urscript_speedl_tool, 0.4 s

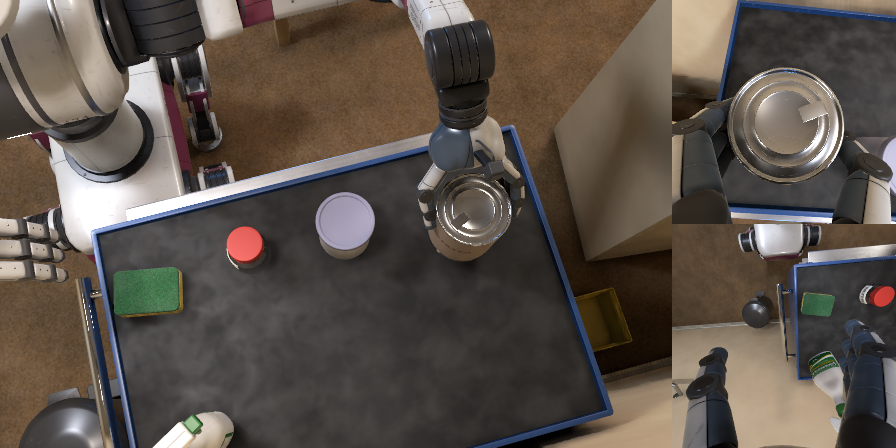R -382 767 137, 0 100 0, 97 0 26, 126, tips 0 -75 145, 23 74 147, 0 74 147, -23 74 147. L 186 950 259, 17 78 -60, -96 1 -27, 93, tips 0 57 145, 23 -52 147, 0 -54 147, -23 -50 147. Camera 2023, 0 97 24, 100 0 0

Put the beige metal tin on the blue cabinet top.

speedl(in_tool([0.000, 0.000, 0.000, 0.00, 0.00, 0.00]), a=5) # right
rq_move(0) # right
set_thumb([0.000, 0.000, 0.000]) # right
set_index([0.000, 0.000, 0.000]) # right
set_middle([0.000, 0.000, 0.000]) # right
set_ring([0.000, 0.000, 0.000]) # right
speedl(in_tool([-0.070, 0.029, -0.048, 0.00, 0.00, 0.00]), a=5) # left
rq_move(97) # left
set_thumb([0.000, 0.000, 0.000]) # left
set_index([0.000, 0.000, 0.000]) # left
set_middle([0.000, 0.000, 0.000]) # left
set_ring([0.000, 0.000, 0.000]) # left
